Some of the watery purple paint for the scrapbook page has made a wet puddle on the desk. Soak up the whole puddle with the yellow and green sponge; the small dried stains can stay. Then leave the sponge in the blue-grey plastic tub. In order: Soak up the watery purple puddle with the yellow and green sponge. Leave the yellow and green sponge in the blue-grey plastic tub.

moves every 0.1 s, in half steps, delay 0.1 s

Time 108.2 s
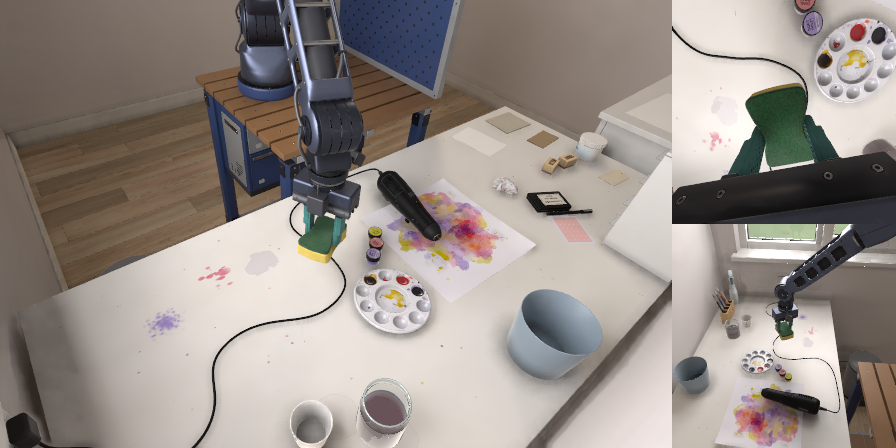C543 R506640389498600494592500461047e472502483

R642460451492456502500
R643468449492456502500
R648474450490454501500
R646484449491454499500
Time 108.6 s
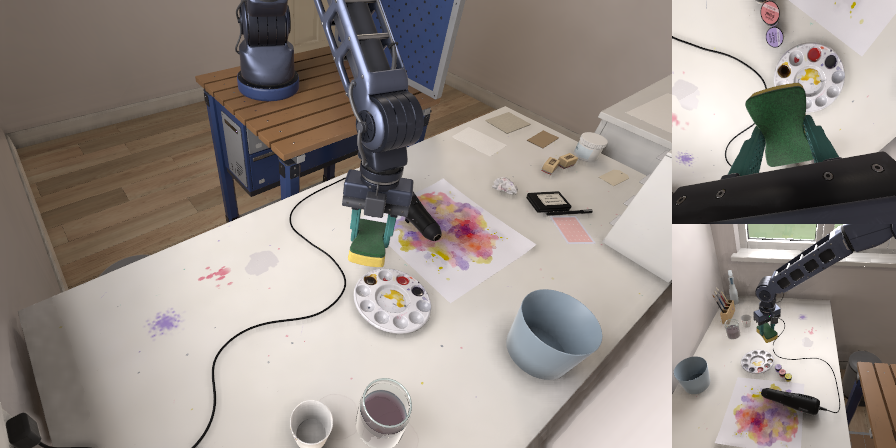C543 R528634381499599490599500483047e479506480

R650488451491454499500
R646496449491456499500
R650498451491456499500
R648500450490456497500
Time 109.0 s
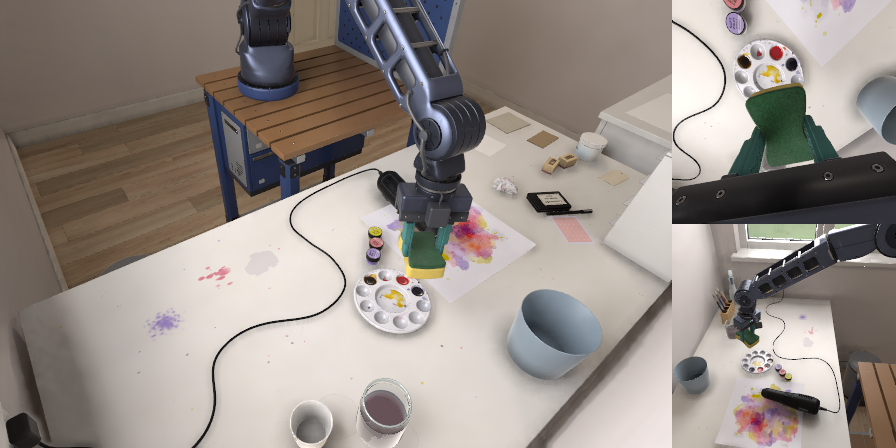C543 R553632372502599485599499510047e490517473

R648500450490456497500
R648500450490458497500
R648500450492460498500
R648500450493462496500
